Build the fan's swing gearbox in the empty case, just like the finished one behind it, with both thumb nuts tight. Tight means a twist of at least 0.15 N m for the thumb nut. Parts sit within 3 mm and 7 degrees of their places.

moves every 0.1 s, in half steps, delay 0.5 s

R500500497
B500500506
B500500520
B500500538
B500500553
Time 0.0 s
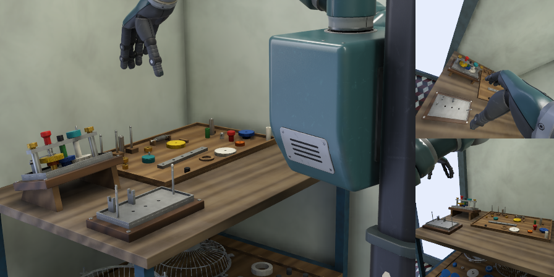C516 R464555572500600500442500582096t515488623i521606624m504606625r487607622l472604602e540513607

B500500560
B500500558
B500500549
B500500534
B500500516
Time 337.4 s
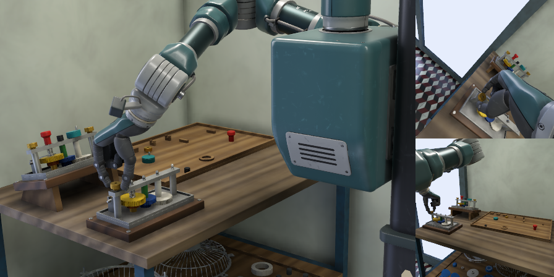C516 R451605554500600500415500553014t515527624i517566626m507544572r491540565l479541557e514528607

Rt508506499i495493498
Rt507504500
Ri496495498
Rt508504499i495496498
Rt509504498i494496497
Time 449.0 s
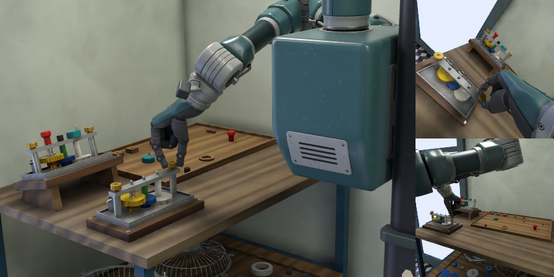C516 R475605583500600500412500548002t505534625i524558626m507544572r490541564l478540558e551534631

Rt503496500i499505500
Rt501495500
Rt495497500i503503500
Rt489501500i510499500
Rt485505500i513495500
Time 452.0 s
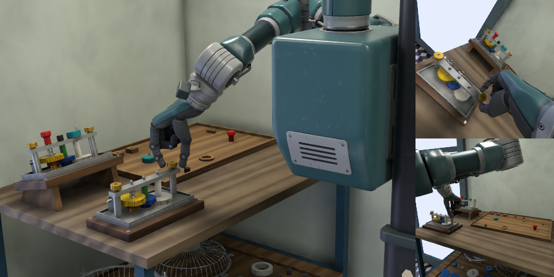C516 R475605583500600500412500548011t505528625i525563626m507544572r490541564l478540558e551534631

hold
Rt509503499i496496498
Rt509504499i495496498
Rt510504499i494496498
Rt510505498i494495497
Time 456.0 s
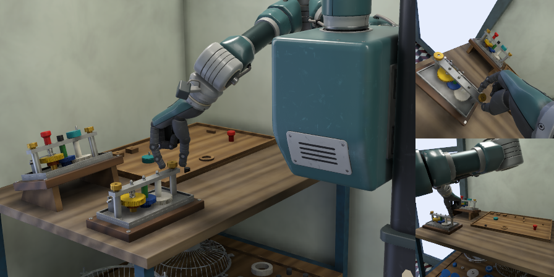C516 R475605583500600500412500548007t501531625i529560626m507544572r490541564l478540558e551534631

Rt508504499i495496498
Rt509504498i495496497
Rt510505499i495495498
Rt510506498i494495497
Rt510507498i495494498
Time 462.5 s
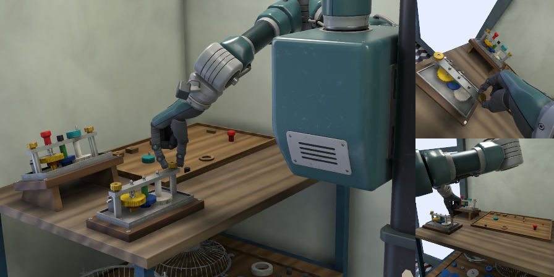C516 R475605583500600500412500548002t505534625i525557625m507544572r490541564l478540558e551534631

Rt503498500i498502500
Rt502495500i499505500
Rt501495500
Rt495498500i505503500
Rt489502500i511498500
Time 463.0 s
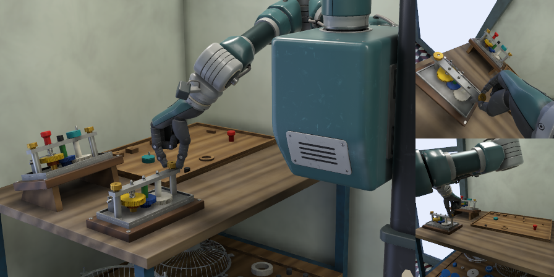C516 R475605583500600500412500548007t513530624i516561626m507544572r490541564l478540558e551534631

Rt485507500i514494500
Rt489508500i510492499
Rt496508500i503492499
Rt504509499i497492498
Rt507509499i494491498
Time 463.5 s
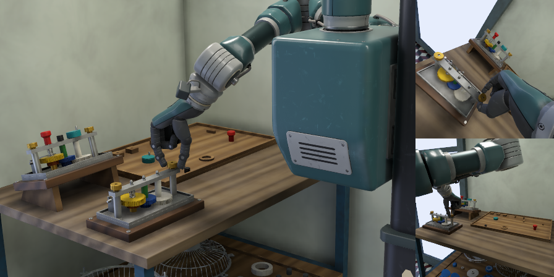C516 R475605583500600500412500548014t513526625i518565626m507544572r490541564l478540558e551534631

Rt508505499i496494498
R500500497i496495499
Rt508504499i496496498
Rt509504499i495496498
Rt510504498i495496497
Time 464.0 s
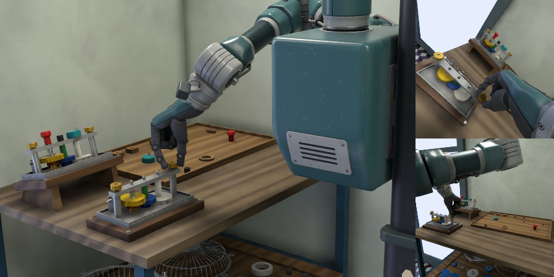C516 R475605583500600500412500548000t502536625i528555625m507544572r490541564l478540558e551534631

Rt510505498i494495497
Rt510506498i495495497
Rt509507498i495494498
Rt508508498
Rt504499500i498501500
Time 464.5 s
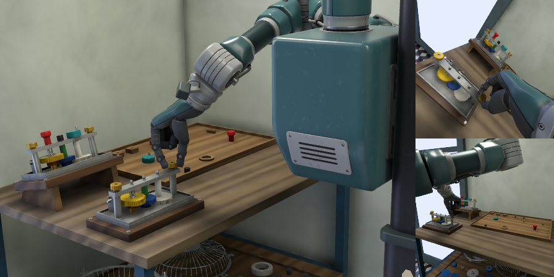C516 R475605583500600500412500548003t505533624i524558626m507544572r490541564l478540558e551534631

Rt502496500i499504500
Rt501495500i499505500
Rt497497500i503503500
Rt491500500i509500500
Rt486505500i513495500
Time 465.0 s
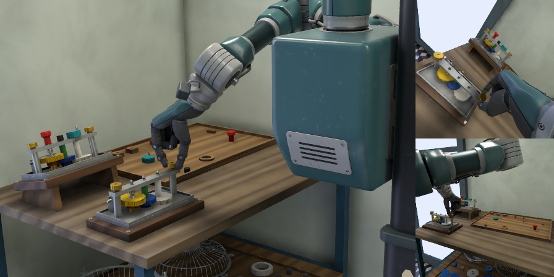C516 R475606583500600500412500548007t514530624i515561626m507544572r490541564l478540558e551534631

Rt486507500i512493500
Rt493508500i506493500
Rt501509500i499492499
Rt507510499i495491498
Rt509506500i495493498
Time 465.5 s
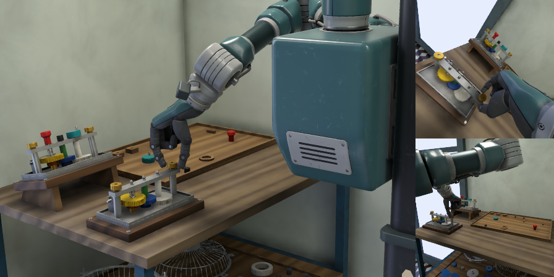C516 R475605583500600500412500548013t510526624i521565626m507544572r490541564l478540558e551534631

hold
Rt508504499i496495498
Rt509504499i496496498
Rt509504498i495496497
Rt510505498i495495497
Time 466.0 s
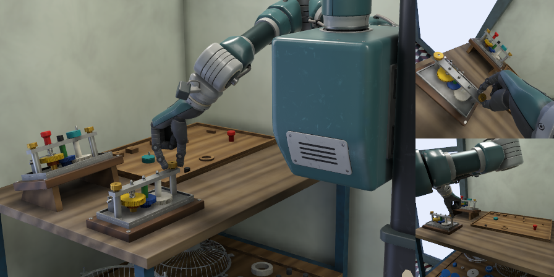C516 R475605583500600500412500548000t502536624i527555625m507544572r490541564l478540558e551534631

Rt510506498i494495498
Rt510507498i495494498
Rt509508498i496493498
Rt505499500i497501500
Rt503497500i498503500
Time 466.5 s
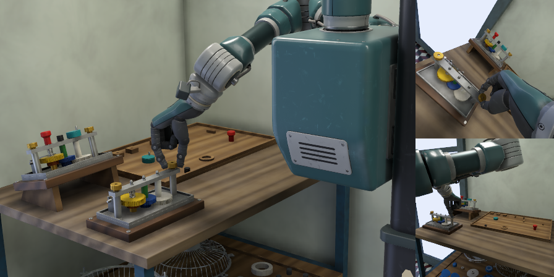C516 R475605583500600500412500548003t506533624i523558625m507544572r490541564l478540558e551534631

Rt502495500i499505500
Rt499496500i501504500
Rt493499500i506501500
Rt487503500i512497500
Rt486507500i514493500
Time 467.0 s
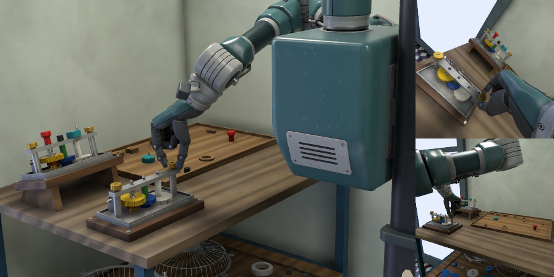C516 R475605583500600500412500548009t514529625i515562626m507544572r490541564l478540558e551534631

Rt490508499i509493499
Rt499509499i502492499
Rt505509499i496491498
Rt508509499i494491498
Rt508505500i496495498
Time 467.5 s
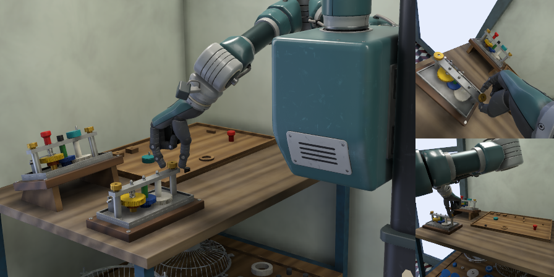C516 R475605583500600500412500548012t506527625i524564626m507544572r490541564l478540558e551534631

Ri496496498
Rt508504500i496496498
Rt509504499i495496498
Rt510504498i495496498
Rt510505498i494495498
